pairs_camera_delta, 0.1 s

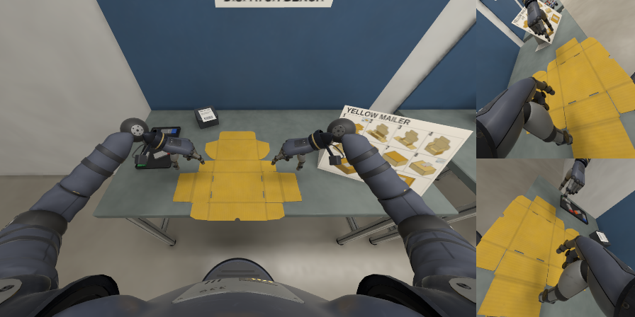R 188 26 625, -7 61 79, -98 -21 7, 59, tips 15 -4 124, 15 96 125, 6 43 74, -10 40 66, -21 39 60. L -190 24 628, 8 61 79, -98 21 -7, 59, tips 15 4 124, 15 -97 125, 6 -43 74, -10 -40 66, -21 -39 60. Base. Head 0 52. Camera 646, 0 -62 -78

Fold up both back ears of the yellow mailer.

R: position x=-13 y=-19 z=+44 rotation rx=+0.4 ry=+0.1 rz=+0.0 grip=-14 thumb thumb_x=+0 thumb_y=+10 thumb_z=-5 index index_x=+0 index_y=-11 index_z=-8 middle middle_x=+0 middle_y=+0 middle_z=+1 ring ring_x=+0 ring_y=+0 ring_z=+0 little little_x=+0 little_y=+0 little_z=+0 | L: position x=+8 y=-17 z=+44 rotation rx=+0.3 ry=-0.2 rz=+0.0 grip=-15 thumb thumb_x=+0 thumb_y=-10 thumb_z=-4 index index_x=+0 index_y=+12 index_z=-8 middle middle_x=+0 middle_y=+0 middle_z=+1 ring ring_x=+0 ring_y=+0 ring_z=+0 little little_x=+0 little_y=+0 little_z=+0
